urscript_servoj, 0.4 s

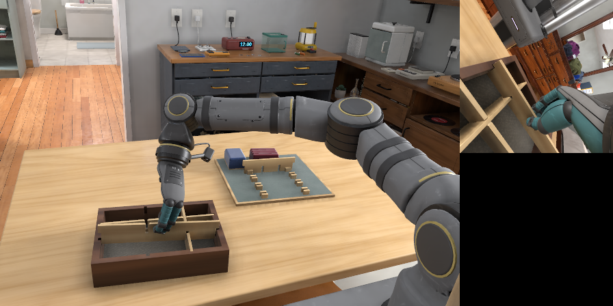R joints 9 78 80 71 -32 86 -123, 396 312 70, 1 34 -94, -99 12 3, 0, tips 12 33 104, 18 46 105, 4 46 105. Torso joints 481. Base. Camera -178 414 503, 84 -33 -43, -34 -94 6
servoj([0.1508, 1.3644, 1.3917, 1.2355, -0.5660, 1.4936, -2.1487])
rq_move(254)
set_thumb([0.012, 0.033, 0.104])
set_index([0.018, 0.046, 0.105])
set_middle([0.004, 0.046, 0.105])
set_torso([0.481])
set_base([0.000, 0.000, 0.0000])

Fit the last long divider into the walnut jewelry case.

servoj([0.1477, 1.3665, 1.3826, 1.2369, -0.5688, 1.4925, -2.1448])
rq_move(255)
set_thumb([0.013, 0.046, 0.099])
set_index([0.017, 0.037, 0.101])
set_middle([0.004, 0.041, 0.102])
set_base([0.000, 0.000, 0.0001])
